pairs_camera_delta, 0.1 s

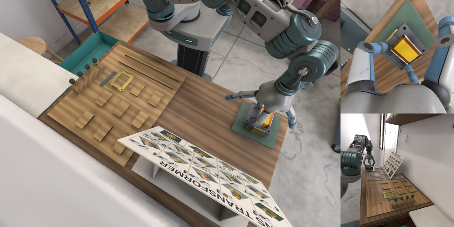R 326 -4 601, 1 44 90, -49 79 -38, 72, tips 0 -46 160, 117 0 143, 0 45 160, -119 0 142. Base. Camera 617, 1 -42 -91

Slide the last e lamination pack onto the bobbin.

position x=+0 y=+0 z=+2 rotation rx=+0.1 ry=-0.1 rz=-0.1 grip=+84 thumb thumb_x=+0 thumb_y=-44 thumb_z=-1 index index_x=+4 index_y=+0 index_z=-2 middle middle_x=+0 middle_y=+44 middle_z=+0 ring ring_x=-2 ring_y=+0 ring_z=-1 | base forward=+0 left=+0 turn_left=+0.0
